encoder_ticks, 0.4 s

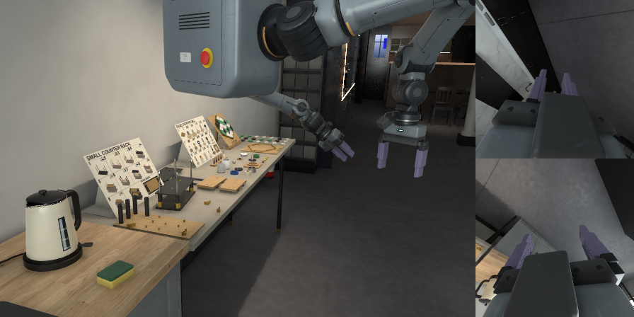R joints -44 118 20 130 -56 -1 145, 336 -364 396, 0 0 -100, 0 -100 0, 94. L joints 60 19 -83 53 -24 -1 -63, 706 39 286, 52 -54 -66, 6 79 -61, 33. Torso joints 786. Base. Camera -661 -834 690, 63 73 -26, 76 -65 2
1544,3388,2275,3523,1406,2032,3693,94,2728,2265,1107,2654,1779,2037,1334,33,786,0,0,2048

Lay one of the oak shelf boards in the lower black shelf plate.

1545,3388,2275,3523,1405,2033,3693,94,2801,2272,987,2595,1711,2135,1220,33,785,0,0,2048
